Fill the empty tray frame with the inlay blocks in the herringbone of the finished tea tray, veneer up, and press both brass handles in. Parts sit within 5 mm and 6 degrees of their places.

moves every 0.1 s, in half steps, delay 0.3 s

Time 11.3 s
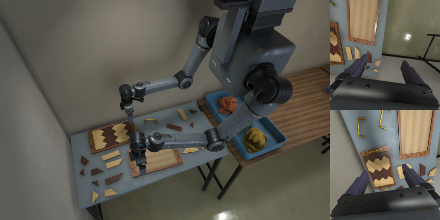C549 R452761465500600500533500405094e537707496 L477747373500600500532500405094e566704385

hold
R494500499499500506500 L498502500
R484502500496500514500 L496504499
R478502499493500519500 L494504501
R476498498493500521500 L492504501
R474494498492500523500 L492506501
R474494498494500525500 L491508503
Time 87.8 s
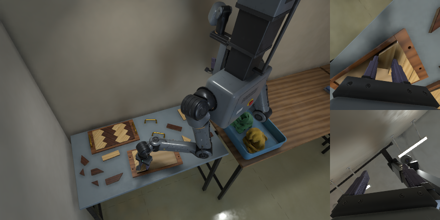C549 R591684534479402503431512429094e669751470 L478817406500600500412500547038e565759405

L500500500
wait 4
L500502500500502500500
L500504498
L500506498
L500508500e494500499
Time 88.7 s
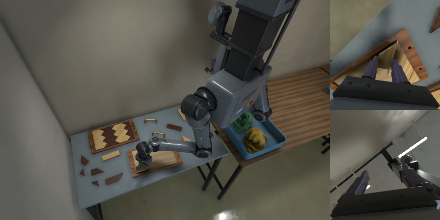C549 R591684534479402503431512429094e669751470 L478817406500600500412500547038e565759406

L500508500
L498508500
L500506500
L500504500
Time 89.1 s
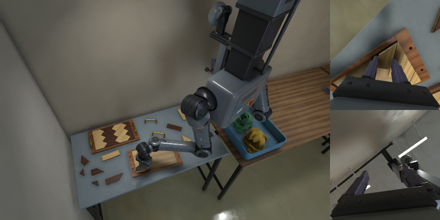C549 R592684534479402503431512429094e669751470 L478819406500600500412500547038e565759407

L500504498
Le493502495
L498502500
L496500499
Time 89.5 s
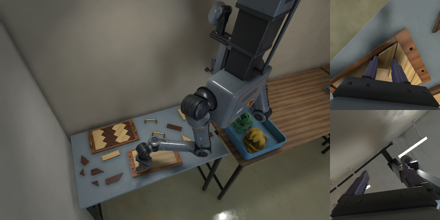C549 R591684534479402503431512429094e669751470 L478820406500600500412500547038e564759408

L496500499500500500497
hold
hold
hold
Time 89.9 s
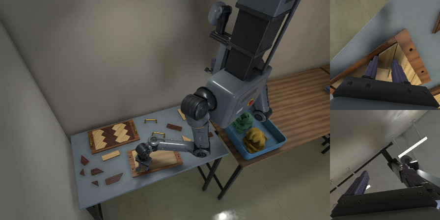C549 R591684534479402503431512429094e669751470 L477820405500600500412500547038e563759408

hold
hold
hold
hold
hold
L500500500500500500508
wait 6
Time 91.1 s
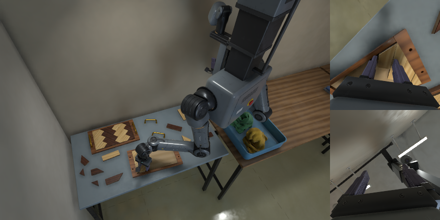C549 R591684534479402503431512429094e669751470 L477820405500600500412500547046e563760408

hold
L500496500
L498492500
L492484497
L485476494500498500500
L470482487500486500500
L456494483500472500500
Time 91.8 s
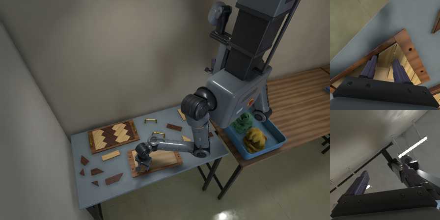C549 R592684534479402503431512429094e669751470 L477820405500600500412500547046e563760407

L450498484500466500500
L450500484500464500500
L450502484500464500500
L450500484500466500497
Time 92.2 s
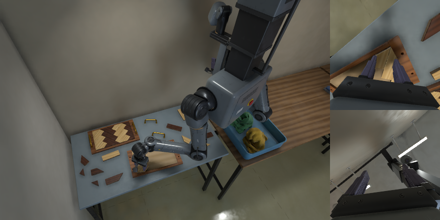C549 R592684534479402503431512429094e669751470 L471816403500600500407500537046e556761403

L450498484500466500500
L450500482500464500500
L448500482500464500500
L448498484500466500500
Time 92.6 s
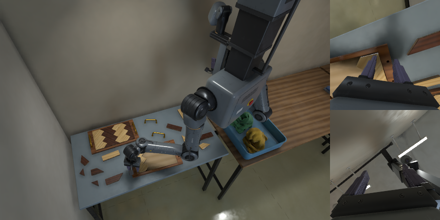C549 R592684534479402503431512429094e669751470 L459816399500600501401500511046e544762403

L450496486500464500500
L452498484500464500500
L452498484500466500503
L452498484500464500500
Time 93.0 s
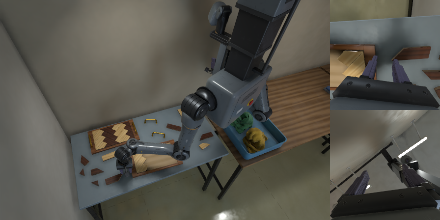C549 R591684534479402503431512429094e669751470 L448816396500600501401500483043e531762404

L450500482498464500500
L450500482498466500500e435480512
L450498482500466502497
L448498484500464502500
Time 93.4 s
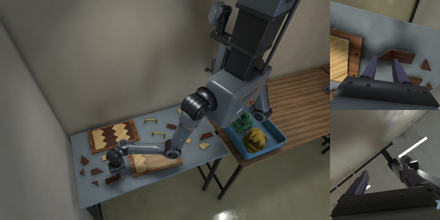C549 R591684534479402503431512429094e669751470 L437816392500600501410501457043e519759405

L450500484500464500500
L450498482500466500500
L448498482498466500500
L448500484498464500500
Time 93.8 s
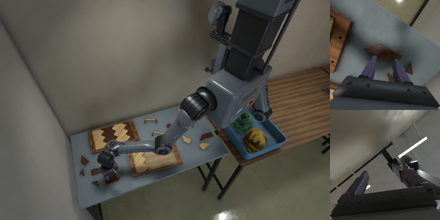C549 R591684534479402503431512429094e669751470 L425816388500600501425500434046e505754409

L450500486500464502500
L450500486500468502500
L456506485500480500503
L462510486
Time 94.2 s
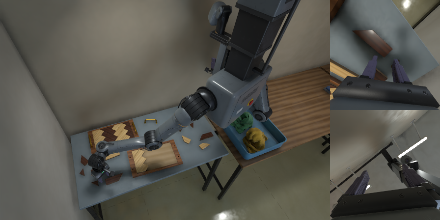C549 R591684534479402503431512429094e669751470 L414816384500600500446500416043e490746412

L477516492
L492518499
L500514502500500502503
L500510500500500502497
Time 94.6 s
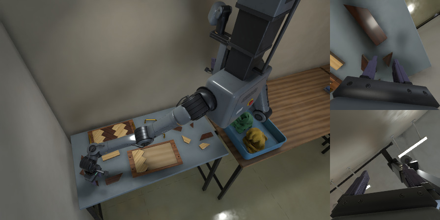C549 R591684534479402503431512429094e669751470 L404817381500600501460501408043e479735410

hold
hold
L500500500500500500497
hold
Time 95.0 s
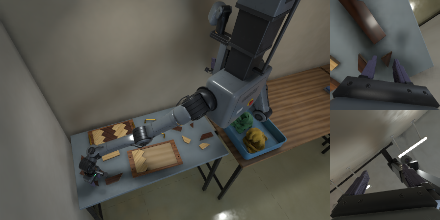C549 R592684534479402503431512429094e669751470 L403820381499600501460500408046e477734410

hold
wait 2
L498502500
L498504500
L498506500
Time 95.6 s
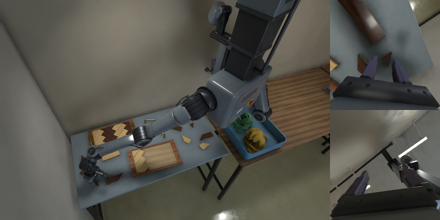C549 R591684534479402503431512429094e669751470 L403821381499600501460500408042e477734410

L500508500
L500508500500502500500
L498508500
L498508500
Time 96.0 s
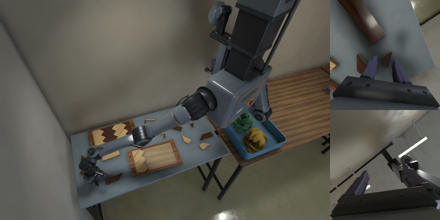C549 R591684534479402503431512429094e669751470 L403822381499600501460500408042e477733409

L500506500
hold
hold
hold
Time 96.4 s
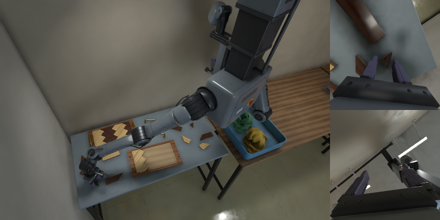C549 R591684534479402503431512429094e669751470 L402823381499600501459500409042e476733408

hold
hold
L500500500500500500497
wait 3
L500500500500500500497
hold
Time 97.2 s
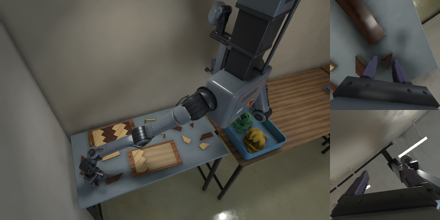C549 R591684534479402503431512429094e669751470 L402824381499600501459500409042e476733408

L500500500500500500497
hold
L500500500500500500497
hold
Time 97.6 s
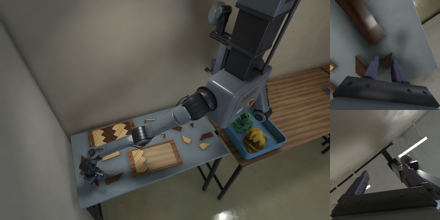C549 R591684534479402503431512429094e669751470 L402824381499600501459500409036e476733408

L500500500500500500497
hold
L500500500500500500497
hold
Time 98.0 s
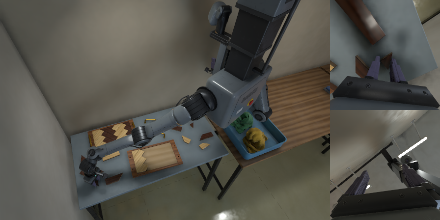C549 R591684534479402503431512429094e669751470 L402824381499600501459500409030e476733408

L500500500500500500497
hold
hold
hold
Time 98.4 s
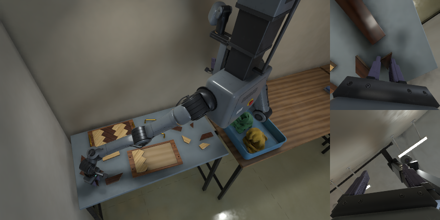C549 R591684534479402503431512429094e669751470 L402824381499600501459500409026e476733408

L500498500
L500492498
L500486498
L502478500500498500500e501502508
L515464506500494498500
L532458513500490500500
L562476520500484500500
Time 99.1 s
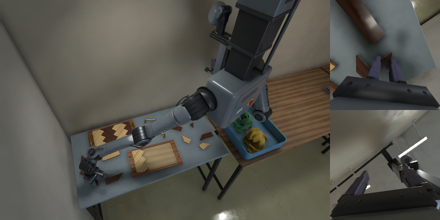C549 R591684534479402503431512429094e669751470 L402822381499600501459500409026e477733409

L585496523500478498497
L595504525498476498500e593570490
L595504527498476498500e607570460
L599504528500476498500e612558441
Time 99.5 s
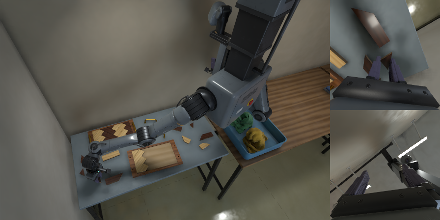C549 R591684534479402503431512429094e669751470 L410815383499600501467500406026e484741413

L597502527502474498500e611544436
L597502529502474498500e610532442
L599502530502476498500e610522454
L601502530502476498500e608514468
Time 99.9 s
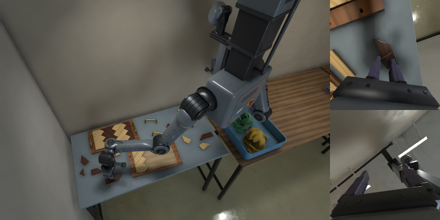C549 R591684534479402503431512429094e669751470 L431815389499600499485499401026e507755407

L599500530500476498500e609508478
L597500527500476500500e607502488
L595498527500476500500e604496496
L591496528500476498500
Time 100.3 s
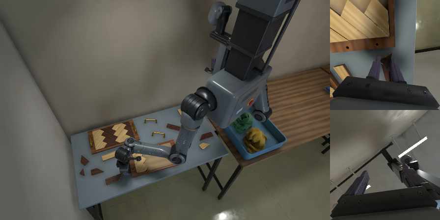C549 R592684534479402503431512429094e669751470 L452815396499600500504500400026e531760396

L585498525500478498500
L566500518502488500500
L547504513502496500500
L529510509
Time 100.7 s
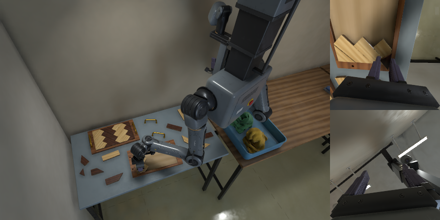C549 R592684534479402503431512429094e669751470 L473814402499600500522500402026e554759393

L516514502
L506512501
L500508500
hold
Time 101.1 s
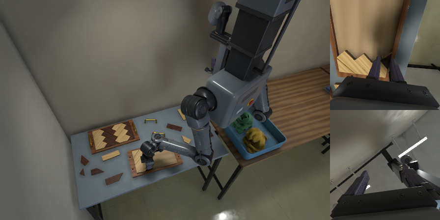C549 R592684534479402503431512429094e669751470 L485815405499600500528501404026e564757395

hold
hold
hold
hold
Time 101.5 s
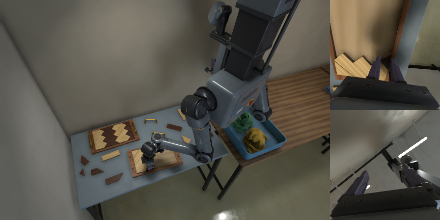C549 R591684534479402503431512429094e669751470 L485817405499600500528501404026e565758398

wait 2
L498502498
L499504496
L498504498
L498506498
L498506500
L498506500
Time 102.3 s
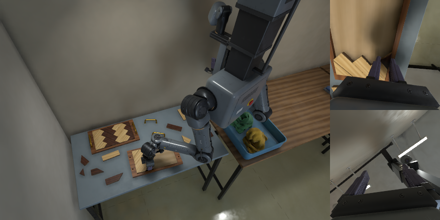C549 R591684534479402503431512429094e669751470 L485817405499600500528501404026e565758399

L498506498
L500506500
L500506500
L500506500
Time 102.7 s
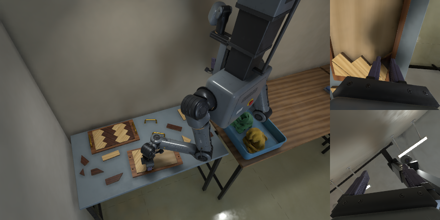C549 R591684534479402503431512429094e669751470 L485819404499600500528501404026e565758401

L500504500
L500504498
L498502498
L496502499
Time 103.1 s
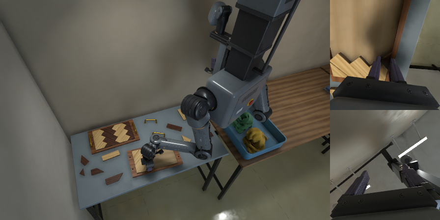C549 R591684534479402503431512429094e669751470 L485820404499600501528501404026e565759404

L496500497
hold
L498500500
hold
